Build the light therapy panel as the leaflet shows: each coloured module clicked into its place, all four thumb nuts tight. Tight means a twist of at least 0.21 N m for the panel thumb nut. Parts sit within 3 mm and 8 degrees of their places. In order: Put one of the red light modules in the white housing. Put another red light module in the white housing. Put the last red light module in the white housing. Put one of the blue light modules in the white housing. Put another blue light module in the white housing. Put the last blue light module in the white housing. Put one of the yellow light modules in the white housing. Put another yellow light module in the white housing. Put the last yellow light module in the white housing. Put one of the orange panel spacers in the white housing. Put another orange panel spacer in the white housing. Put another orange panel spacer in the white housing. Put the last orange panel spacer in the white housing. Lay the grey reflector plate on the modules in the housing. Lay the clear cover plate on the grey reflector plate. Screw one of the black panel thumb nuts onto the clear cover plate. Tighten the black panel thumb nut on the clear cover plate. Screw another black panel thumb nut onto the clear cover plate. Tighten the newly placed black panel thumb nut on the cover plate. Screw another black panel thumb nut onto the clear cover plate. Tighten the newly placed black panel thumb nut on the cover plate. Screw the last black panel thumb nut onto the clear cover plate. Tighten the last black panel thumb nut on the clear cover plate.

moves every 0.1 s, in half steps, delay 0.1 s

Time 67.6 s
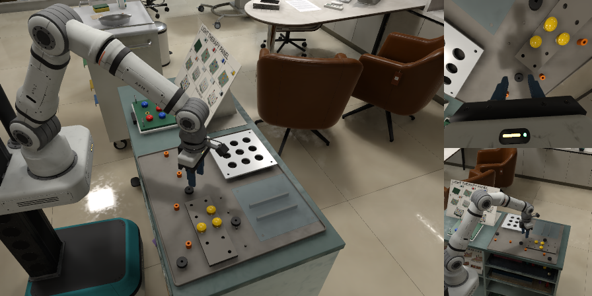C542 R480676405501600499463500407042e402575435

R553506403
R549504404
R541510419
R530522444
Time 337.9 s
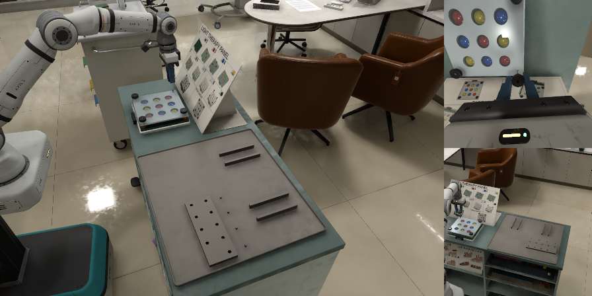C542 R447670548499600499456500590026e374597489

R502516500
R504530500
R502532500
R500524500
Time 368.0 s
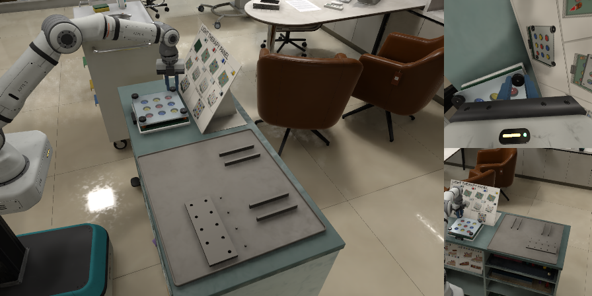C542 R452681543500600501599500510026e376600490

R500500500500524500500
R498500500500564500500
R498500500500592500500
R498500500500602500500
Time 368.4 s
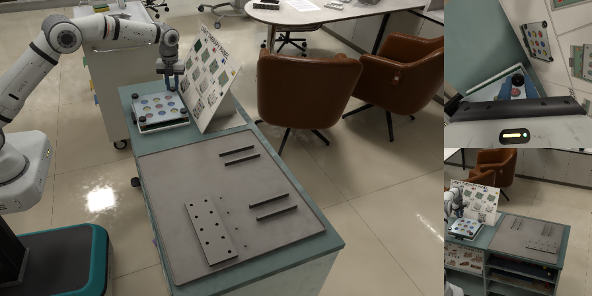C542 R452681542500600501599500488025e376600490

R498500500500604500500
R496500500500604500500
R496500500500602500500
R496500500500602500500
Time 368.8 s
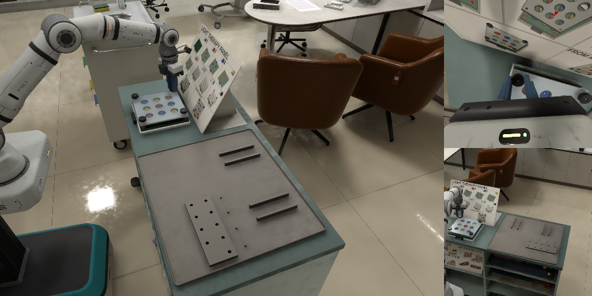C542 R449681540501600501562500422025e376599490

R496500500500604500500
R496500502502604500500
R496500502502602500500
R496500502502602500500
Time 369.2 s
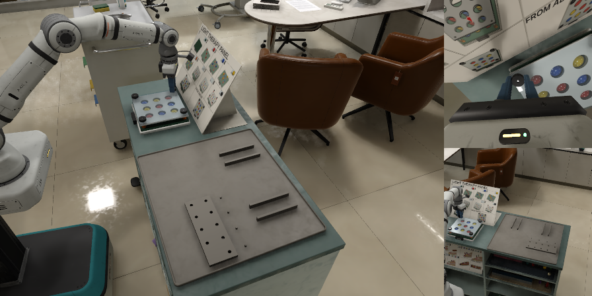C542 R446681541502600500480500402025e376599490

R496500502502604500500
R496500502502604500500
R494500503502602500500
R494500503502602500500
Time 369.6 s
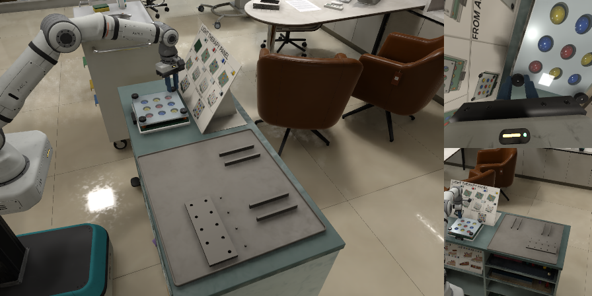C542 R444681543501600499423500436025e376599490

R494500503500596500500
R496498502500584500500
R498498502500572500500
R498498502500558500500
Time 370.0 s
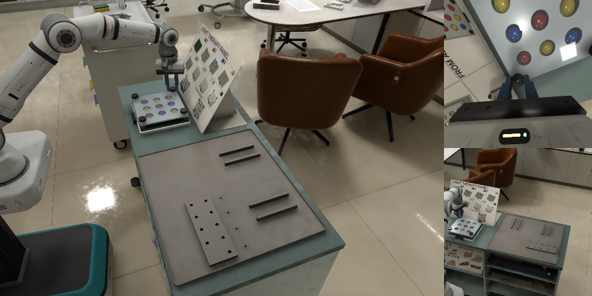C542 R444681546500600498400500502025e376599490

R498498502500540500500
R498498502502520500500
hold
hold
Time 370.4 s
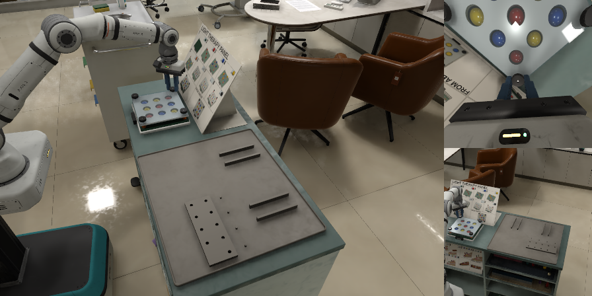C542 R444681547500600498405500531025e376599490

R498498502500502500521
hold
R498498502500500500500
hold
R500500500
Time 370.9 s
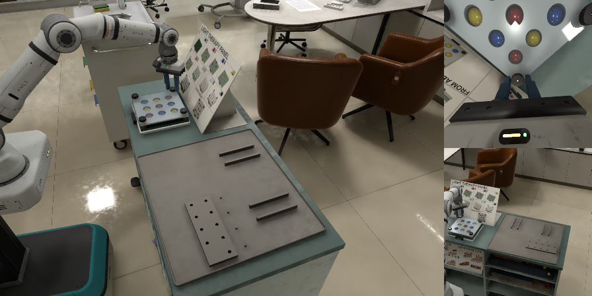C542 R444681547500600498405500531036e376599490

hold
R500496500
R502474500
R500446496
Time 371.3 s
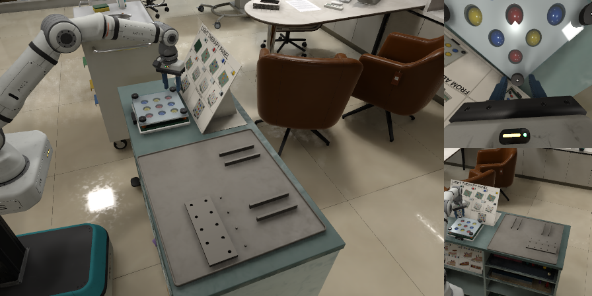C542 R444681547500600498405500531046e376599490

R485424490
R465414478500500500534
R445428458
R433448442
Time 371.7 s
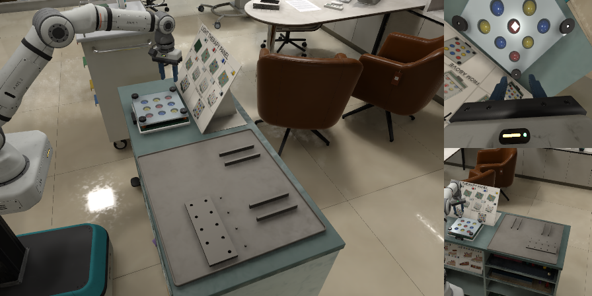C542 R441666545500600498405500531046e371592487

R426458434
R424460438
R432466452
R448476466
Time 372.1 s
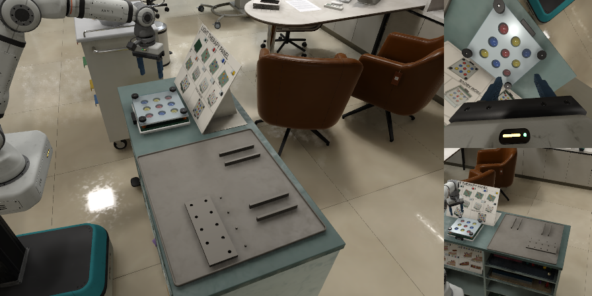C542 R426656532500600499405501531074e356576475

R472490483
R491498495
hold
hold
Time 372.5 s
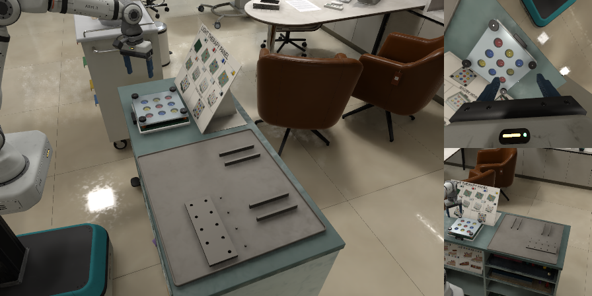C542 R418653527500600498405500531080e350571470

hold
hold
hold
hold
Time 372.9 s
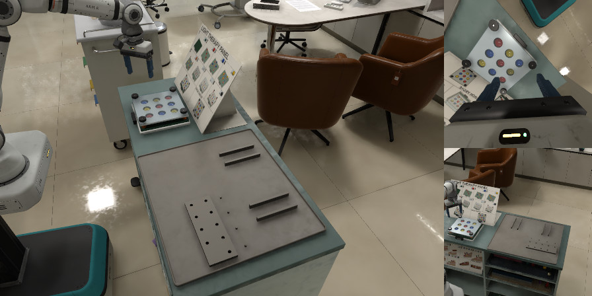C542 R418653527500600498405500531080e350571470

hold
hold
hold
hold
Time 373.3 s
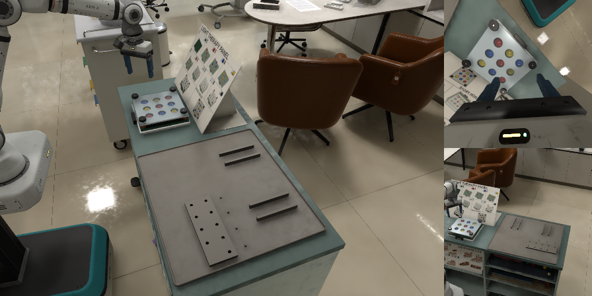C542 R418653527500600498405500531080e350571470

done
